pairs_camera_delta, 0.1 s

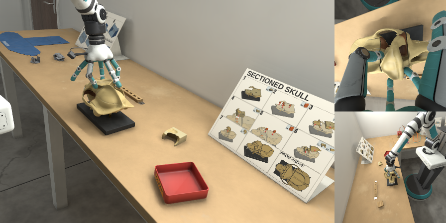R -255 -113 1086, 3 93 36, 45 -34 83, 72, tips 0 -37 146, 112 -36 129, 26 35 146, -30 42 146, -109 -35 133. Base. Camera 1461, 11 -88 -46

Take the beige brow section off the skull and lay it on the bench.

position x=+1 y=-4 z=-2 grip=-19 thumb thumb_x=+0 thumb_y=+10 thumb_z=-3 index index_x=-5 index_y=+2 index_z=+5 middle middle_x=-7 middle_y=-9 middle_z=-2 ring ring_x=+6 ring_y=-8 ring_z=-1 little little_x=+4 little_y=+2 little_z=+3
